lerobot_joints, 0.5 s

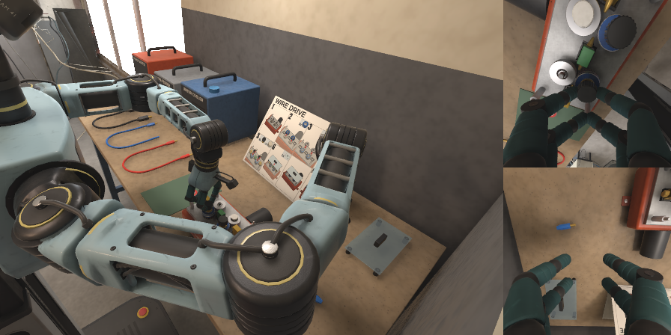R joints 106 64 -102 91 -83 92 114, 498 -364 1001, 0 1 -100, -3 100 1, 40, tips 19 -28 131, 19 28 131, -19 28 131, -19 -28 131. L joints 90 -3 -92 88 -87 95 -65, 358 -81 942, -5 13 -99, -91 -41 0, 18, tips 18 17 130, 19 -17 131, -19 -5 126, -19 5 126. Torso joints 686. Base. Camera 92 -562 1456, 55 60 -58, 76 -65 6
{"right_j1.pos": 106.3, "right_j2.pos": 64.2, "right_j3.pos": -102.5, "right_j4.pos": 90.7, "right_j5.pos": -82.8, "right_j6.pos": 92.0, "right_j7.pos": 114.1, "right_grip.pos": 36, "right_thumb_x.pos": 18.7, "right_thumb_y.pos": -28.2, "right_thumb_z.pos": 131.0, "right_index_x.pos": 18.6, "right_index_y.pos": 28.2, "right_index_z.pos": 131.3, "right_middle_x.pos": -18.6, "right_middle_y.pos": 28.2, "right_middle_z.pos": 131.0, "right_ring_x.pos": -18.6, "right_ring_y.pos": -28.3, "right_ring_z.pos": 131.5, "left_j1.pos": 89.9, "left_j2.pos": -2.6, "left_j3.pos": -92.0, "left_j4.pos": 88.1, "left_j5.pos": -87.0, "left_j6.pos": 95.4, "left_j7.pos": -65.1, "left_grip.pos": 16, "left_thumb_x.pos": 18.3, "left_thumb_y.pos": 16.7, "left_thumb_z.pos": 129.8, "left_index_x.pos": 18.6, "left_index_y.pos": -17.2, "left_index_z.pos": 130.7, "left_middle_x.pos": -18.6, "left_middle_y.pos": -5.0, "left_middle_z.pos": 125.9, "left_ring_x.pos": -18.6, "left_ring_y.pos": 4.9, "left_ring_z.pos": 126.0, "t1.pos": 685.8, "forward.pos": 0.0, "left.pos": 0.0, "turn_left.pos": 0.0}

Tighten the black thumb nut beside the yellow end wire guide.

{"right_j1.pos": 106.2, "right_j2.pos": 64.1, "right_j3.pos": -102.5, "right_j4.pos": 90.6, "right_j5.pos": -82.8, "right_j6.pos": 92.0, "right_j7.pos": 114.0, "right_grip.pos": 36, "right_thumb_x.pos": 18.7, "right_thumb_y.pos": -28.3, "right_thumb_z.pos": 131.3, "right_index_x.pos": 18.6, "right_index_y.pos": 28.6, "right_index_z.pos": 131.2, "right_middle_x.pos": -18.6, "right_middle_y.pos": 28.3, "right_middle_z.pos": 131.2, "right_ring_x.pos": -18.6, "right_ring_y.pos": -28.4, "right_ring_z.pos": 131.4, "left_j1.pos": 90.9, "left_j2.pos": -2.8, "left_j3.pos": -93.0, "left_j4.pos": 88.8, "left_j5.pos": -89.7, "left_j6.pos": 95.1, "left_j7.pos": -92.3, "left_grip.pos": 3, "left_thumb_x.pos": 18.3, "left_thumb_y.pos": -8.6, "left_thumb_z.pos": 117.2, "left_index_x.pos": 18.6, "left_index_y.pos": 20.6, "left_index_z.pos": 107.2, "left_middle_x.pos": -18.6, "left_middle_y.pos": 18.5, "left_middle_z.pos": 110.1, "left_ring_x.pos": -18.6, "left_ring_y.pos": -18.7, "left_ring_z.pos": 110.2, "t1.pos": 685.8, "forward.pos": -0.1, "left.pos": 0.0, "turn_left.pos": 0.0}
